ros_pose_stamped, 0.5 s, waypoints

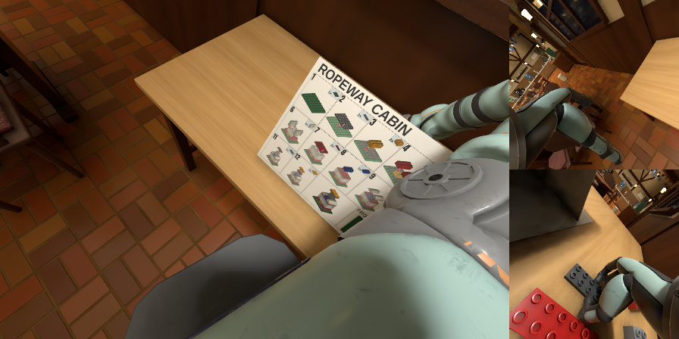R 288 -597 698, 0 0 -100, 95 31 0, 17, tips 14 18 91, 14 58 91, 5 36 57. L 468 3 1179, 0 0 -100, -100 0 0, 81, tips 13 10 103, 18 -89 104, 3 -90 105. Base. Head -30 55. Camera 154 -38 1278, 32 -29 -90, -49 -87 10
right_pose: {position: {x: 0.2885, y: -0.5972, z: 0.6977}, orientation: {x: -0.586, y: -0.811, z: 0.001, w: 0.001}}
right_gripper: {position: 0.0166}
right_thumb: {thumb_x: 0.0137, thumb_y: 0.0178, thumb_z: 0.0908}
right_index: {index_x: 0.0142, index_y: 0.0576, index_z: 0.0913}
right_middle: {middle_x: 0.0053, middle_y: 0.0364, middle_z: 0.0569}
left_pose: {position: {x: 0.4675, y: 0.0032, z: 1.1788}, orientation: {x: -0.707, y: 0.707, z: 0.000, w: 0.001}}
left_gripper: {position: 0.0806}
left_thumb: {thumb_x: 0.0127, thumb_y: 0.0103, thumb_z: 0.1033}
left_index: {index_x: 0.0178, index_y: -0.0890, index_z: 0.1043}
left_middle: {middle_x: 0.0034, middle_y: -0.0895, middle_z: 0.1052}
base: {forward: 0.0000, left: 0.0000, turn_left: 0.000}
head: {pan: -0.524, tilt: 0.960}

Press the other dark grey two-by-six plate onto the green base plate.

right_pose: {position: {x: 0.2880, y: -0.5978, z: 0.7120}, orientation: {x: -0.583, y: -0.812, z: -0.001, w: 0.000}}
right_gripper: {position: 0.0134}
right_thumb: {thumb_x: 0.0136, thumb_y: 0.0187, thumb_z: 0.0901}
right_index: {index_x: 0.0142, index_y: 0.0536, index_z: 0.0904}
right_middle: {middle_x: 0.0055, middle_y: 0.0363, middle_z: 0.0570}
left_pose: {position: {x: 0.4677, y: 0.0027, z: 1.1787}, orientation: {x: -0.707, y: 0.707, z: 0.001, w: 0.000}}
base: {forward: 0.0001, left: 0.0000, turn_left: 0.001}
head: {pan: -0.522, tilt: 0.959}
